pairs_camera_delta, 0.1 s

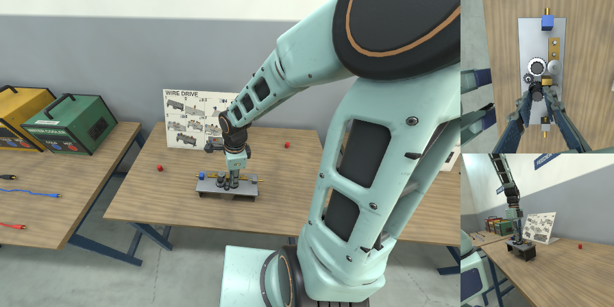R 14 96 651, 1 65 76, -17 -75 64, 25. Base. Camera 692, 0 -65 -76

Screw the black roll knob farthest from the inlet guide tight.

rotation rx=+0.0 ry=+14.2 rz=+16.8 grip=-5 | base forward=+0 left=+0 turn_left=+0.0
